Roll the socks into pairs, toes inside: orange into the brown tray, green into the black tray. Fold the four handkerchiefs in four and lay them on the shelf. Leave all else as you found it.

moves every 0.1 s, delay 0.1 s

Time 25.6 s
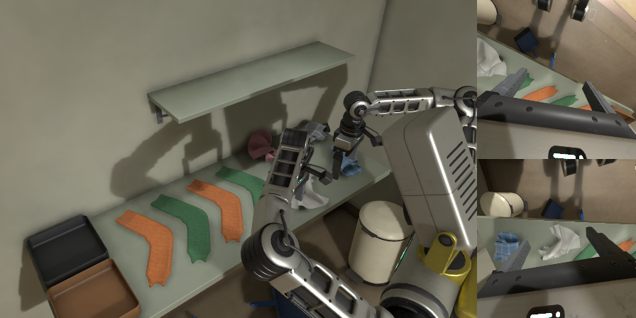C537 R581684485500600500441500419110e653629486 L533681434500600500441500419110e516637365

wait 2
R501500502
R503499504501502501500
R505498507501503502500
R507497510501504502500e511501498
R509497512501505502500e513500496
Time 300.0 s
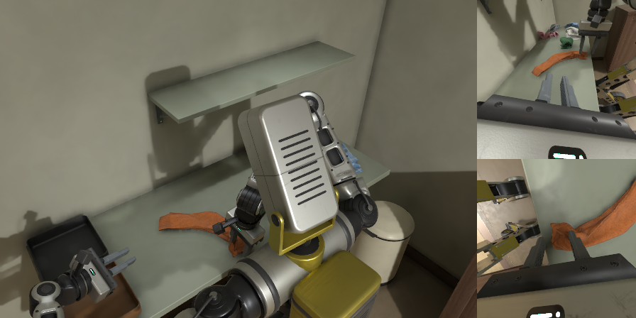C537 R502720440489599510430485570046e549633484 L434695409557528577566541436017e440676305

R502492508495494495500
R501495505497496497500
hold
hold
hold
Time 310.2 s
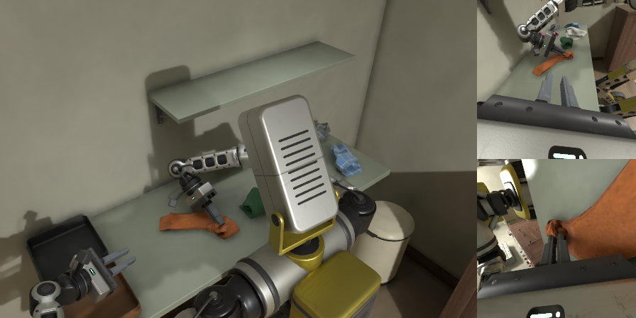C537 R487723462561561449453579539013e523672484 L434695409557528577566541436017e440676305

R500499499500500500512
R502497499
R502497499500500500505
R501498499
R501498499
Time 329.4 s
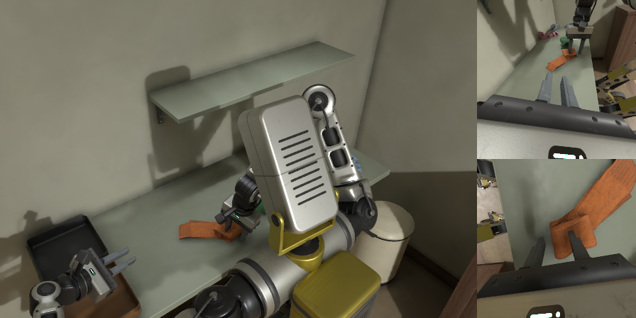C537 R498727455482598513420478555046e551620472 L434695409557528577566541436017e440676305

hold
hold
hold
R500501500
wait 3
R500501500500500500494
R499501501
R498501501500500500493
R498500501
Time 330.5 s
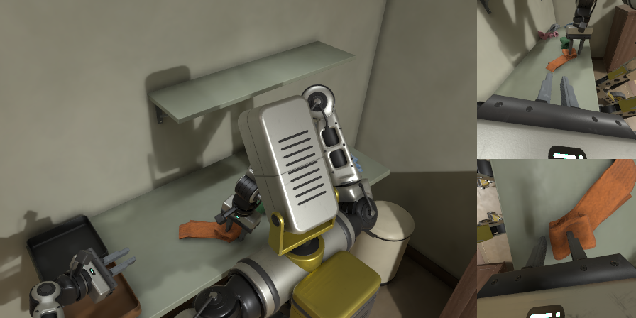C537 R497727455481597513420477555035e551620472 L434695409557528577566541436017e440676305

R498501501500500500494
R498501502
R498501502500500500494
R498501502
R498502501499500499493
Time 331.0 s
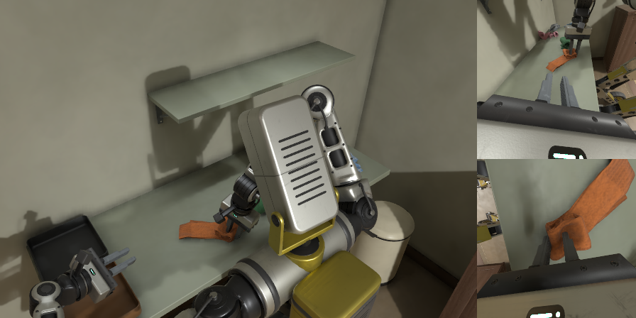C537 R496727456481597513420477555017e550621472 L434695409557528577566541436017e440676305

R498502501
R498502501500500500494
R498501502
R498502502500500500495
R497502502
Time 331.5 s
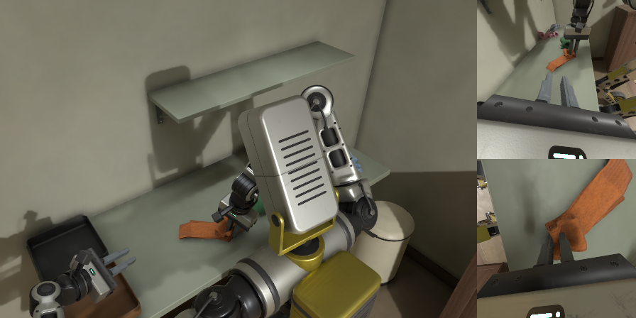C537 R495727457481597513420477555010e550621473 L434695409557528577566541436017e440676305

R497502502500500500495
R497502502499500500495
R498502502
hold
hold
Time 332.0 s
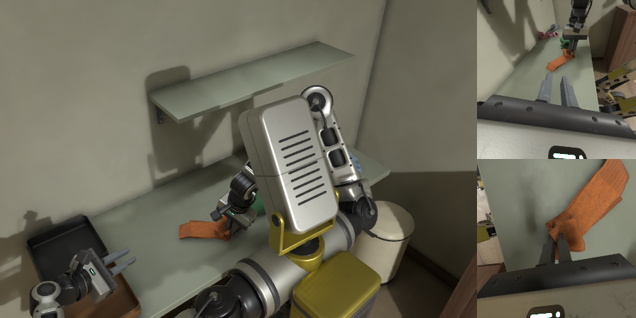C537 R494726457481597513420477556008e550622474 L434695409557528577566541436017e440676305

R499501500
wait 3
R500499501499499498500
R502495500498498496500
R504492500497497495500
R506489499496496494500
R508488499495496493500
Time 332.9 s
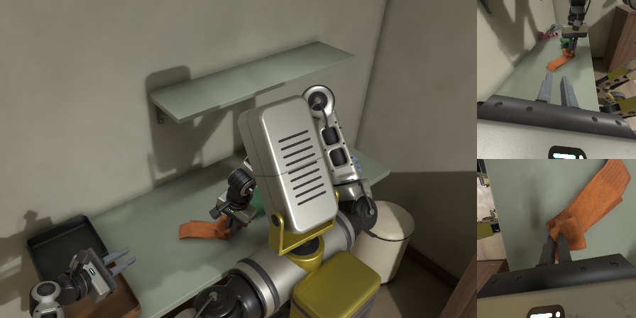C537 R495724457487599509417484553008e554624478 L434695409557528577566541436017e440676305

R509489499495495492500
R510489499495495490500
R511489498494494489500
R511490498494494489500
R510492499494494488500
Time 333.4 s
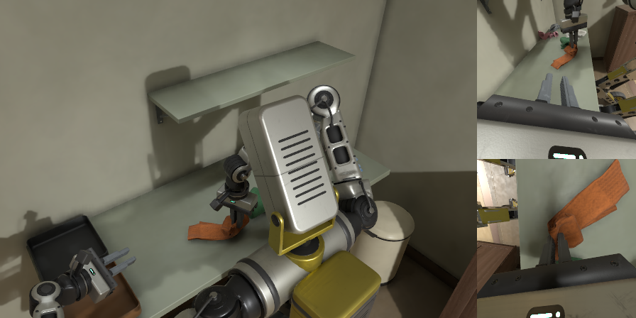C537 R501717457504600498411505545008e557628484 L434695409557528577566541436017e440676305

R507494499495494488500
R503497499495494489500
R499498499495494489500
R496498500496493488500
R493498500496493488500e475508494
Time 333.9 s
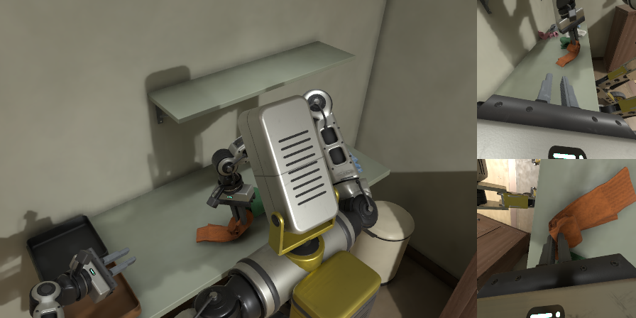C537 R503714456527596491410529533007e549633485 L434695409557528577566541436017e440676305

R492499500496493489500
R492499501497493489500
R492499501497494488500
R492500500497494488500
R492502500497493488500
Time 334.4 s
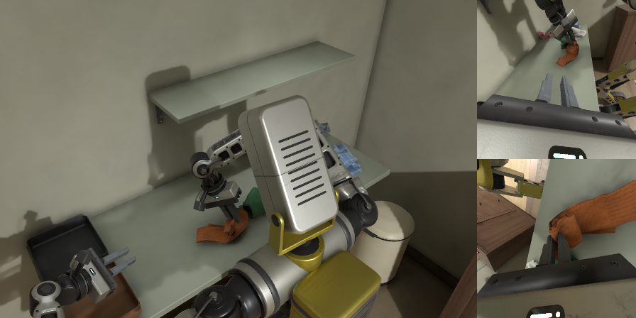C537 R498714457549587489416550519007e534640480 L434695409557528577566541436017e440676305

R492503500498493488500
R492504500498494489500
R493504500498495491500
R495504501499496493500
hold
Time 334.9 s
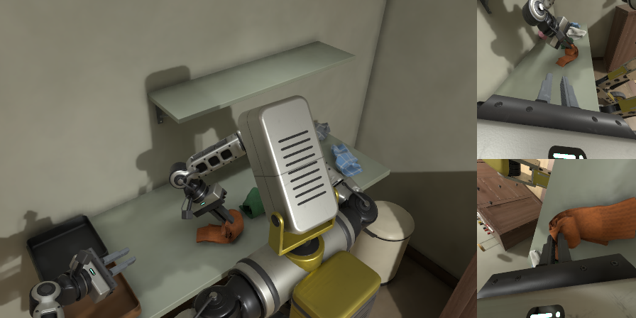C537 R494715456566574493426567508007e523649475 L434695409557528577566541436017e440676305

hold
R500500500
hold
hold
R498500499500499498500
R496500499500498497500
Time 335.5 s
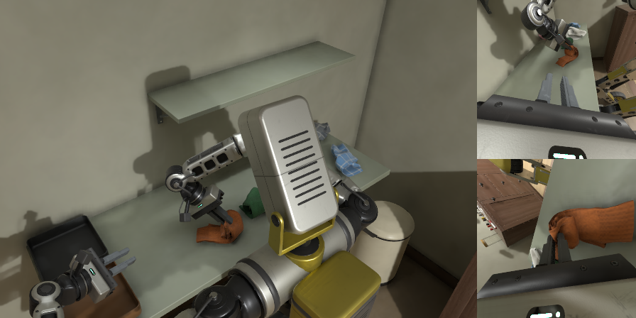C537 R494716456568573494428569507007e522650474 L434695409557528577566541436017e440676305

R493500499500496497500
R492500499499496496500
R492501498499496495500
R492502498500496495500
R493503498500496497500
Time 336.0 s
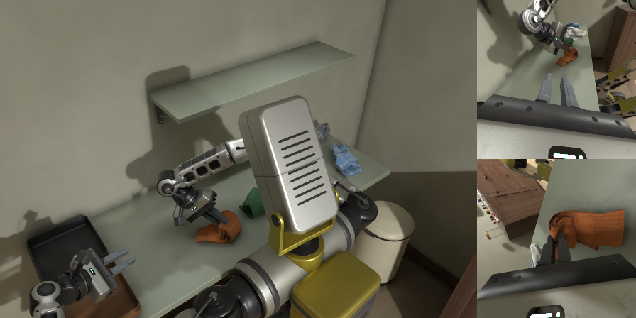C537 R490716456573568498432574502007e515655469 L434695409557528577566541436017e440676305

R493504499500497499500e492504490
R493506500500498499500e492503488
R493507499500498499500e493505489
R495507499e494505492
R497505500
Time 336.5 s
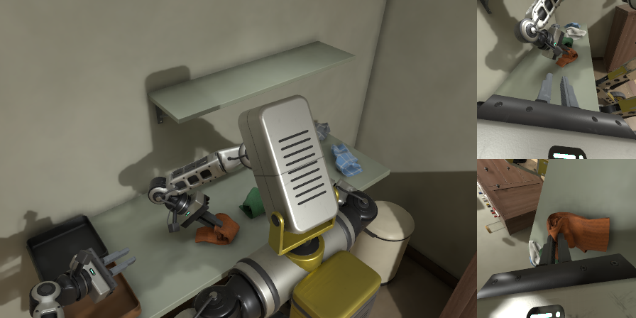C537 R486719455575566501434575499007e511658463 L434695409557528577566540436017e440676305

R499502500500499500500
hold
R500500500
hold
hold
R499501500
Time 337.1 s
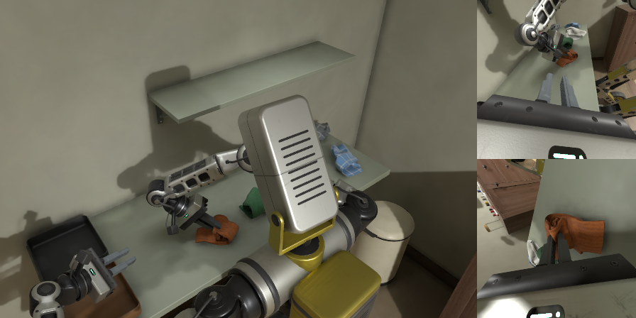C537 R485720455575566502434575498007e511658463 L434695409557528577566541436017e440676305

R498502500500501501506
R499502500500501502500
R501500500500500501505
R502497500
R502497500500500500505
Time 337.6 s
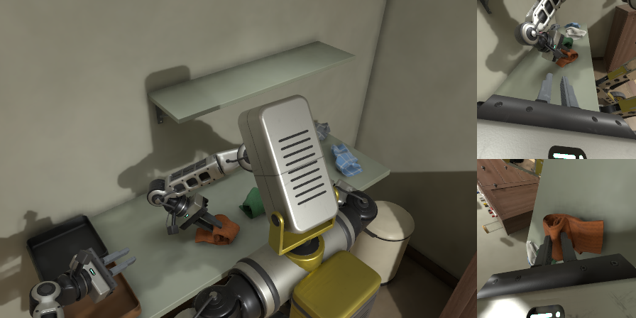C537 R486719455574567502433574499024e511658463 L434695409557528577566541436017e440676305

R502498500
R502498500
hold
hold
R497497500500500503500
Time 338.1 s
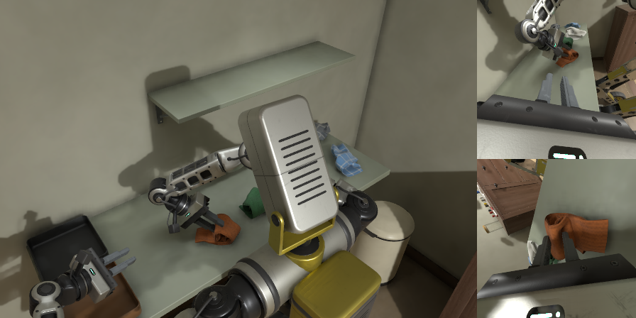C537 R486719455574567502433574499024e512657464 L434695409557528577566541436017e440676305

R494494500500500506503
R494492500500500507500
R493492500500500507500
R493492500500500506500
R493492500500500506503
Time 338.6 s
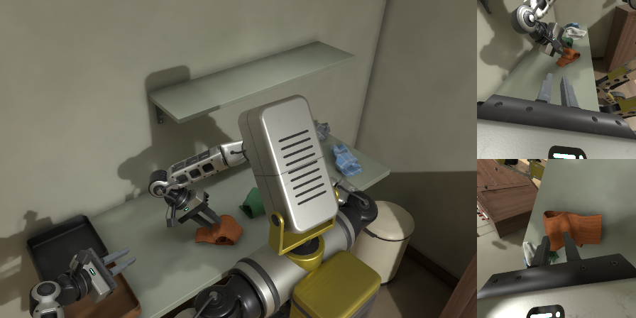C537 R483715455566575502425566499027e514652465 L434695409557528577566541436017e440676305

R494493500500500507500
R494493500500500507500
R496495500
hold
hold
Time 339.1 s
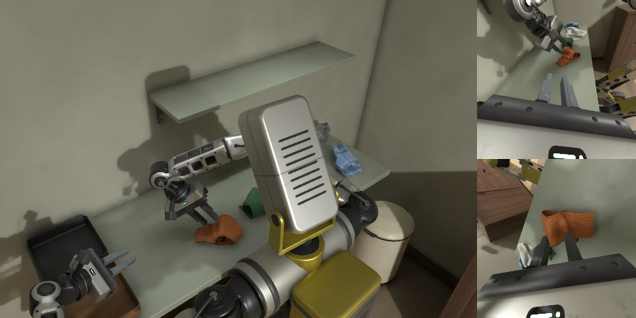C537 R480712455559581501419559498030e516648466 L434695409557528577566541436017e440676305

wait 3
R500499499500501503500
R501498498500501507503
R503497497500502511500
R503496496500502513500
R503495496500502514500
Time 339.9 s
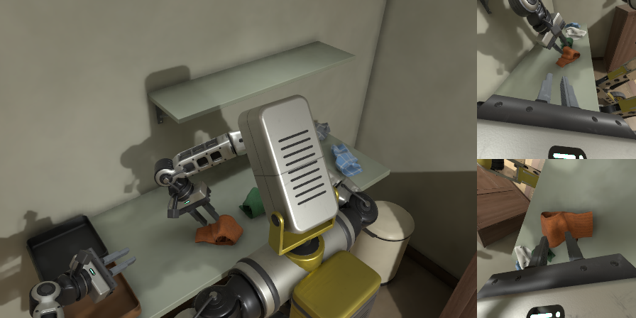C537 R481711454549587500413549500033e523641470 L434695409557528577566541436017e440676305

R503496496500502514500
R504497497500502514500
R505498498500503514500
R506499499501503515500
R507500499501503514503
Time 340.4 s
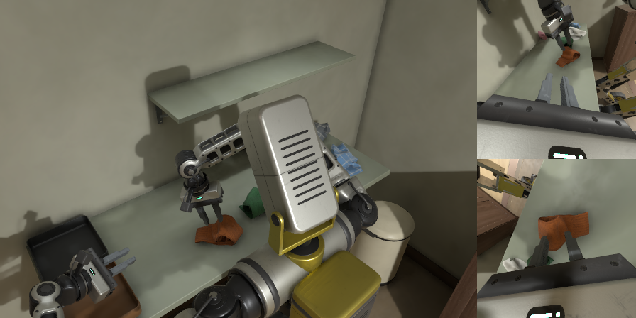C537 R484709452520598499402520505033e537633476 L434695409557528577566540436017e440676305

R507499500501503514500
R508499501501503514500
R509499502501502514500
R509499502501502514500
R508499501501503514500
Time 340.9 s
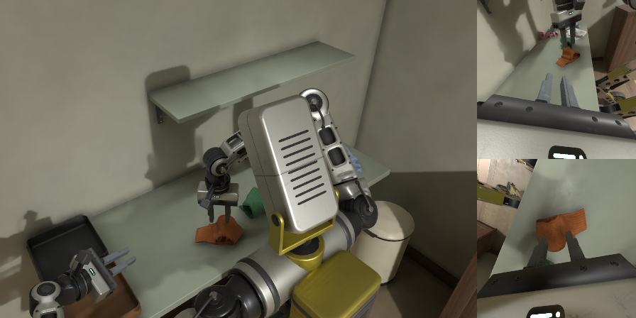C537 R488709453495600500401495509036e553627481 L434695409557528577566541436017e440676305

R507500501502502514500
R506501500502501514500
R506502499502500514500e523491496
R506503500502500514500
R505504500502500514500e518496499
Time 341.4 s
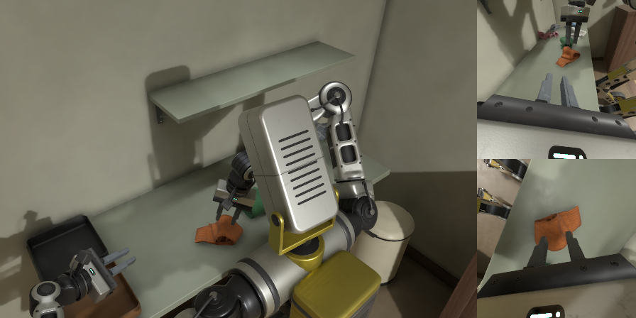C537 R492710453468595504406468511036e566622480 L434695409557528577566540436017e440676305

R503505499501500513500e513503506
R501505499501500512500e508508509
R500507500501500507500e502509510
R498508500e495509509
R496510500
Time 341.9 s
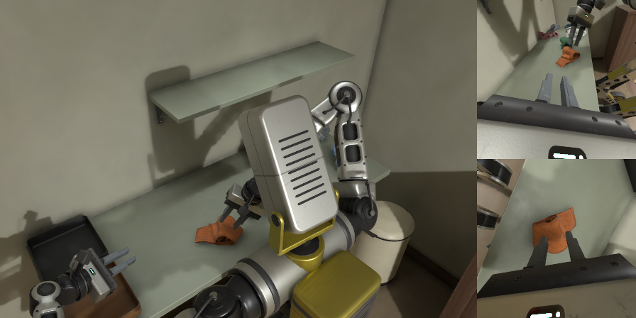C537 R493713453450587505414450510036e569626484 L434695409557528577566541436017e440676305

R494512501
R492513502
R491513502
R492510501
R494507501
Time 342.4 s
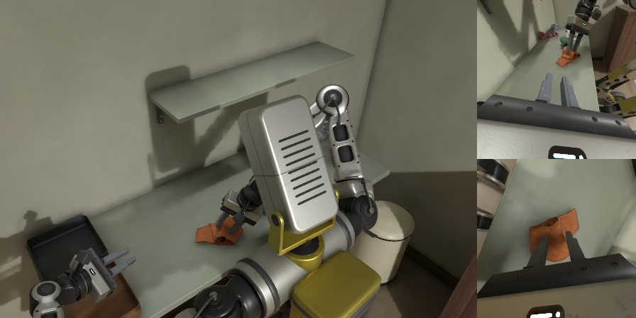C537 R489719453450587505414450510036e561630486 L434695409557528577566540436017e440676305

R497504500
hold
R499500500
hold
hold
hold
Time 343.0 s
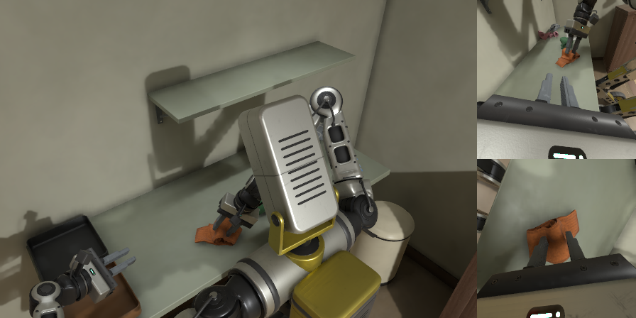C537 R487721453450587505414450510036e560630486 L434695409557528577566541436017e440676305

R499500501500500497504
R497500501499500494516e493493491
R495500501499500491500
R494501501499500488504
R495501501498500487500
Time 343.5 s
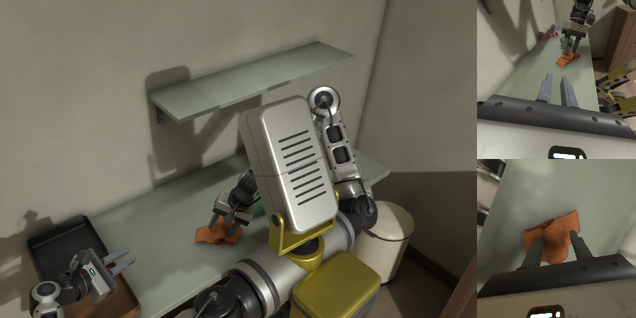C537 R485721454463593505408462511056e555628483 L434695409557528577566541436017e440676305

R497502501498500487500
R499504500498500486500
R499505500498500486500
R499505500498500486500
R499505500499500486503
